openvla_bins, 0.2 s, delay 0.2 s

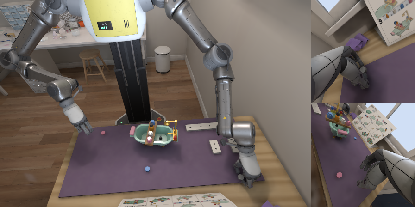R -352 125 820, 5 69 72, 62 54 -57, 39, tips 14 23 134, 26 78 135, 7 79 135, -11 44 71. L 382 333 720, 6 71 70, -23 -67 70, 15, tips 16 -28 122, 18 -72 124, 7 -47 80, -11 -43 71. Base. Camera 780, -5 -69 -72

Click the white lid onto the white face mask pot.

128 128 128 128 128 128 97 128 128 128 128 128 128 128 128 128 128 128 128 128 128 128 128 128 128 12 128 126 128 128 130 128 128 128 128 128 128 128 128 128 128
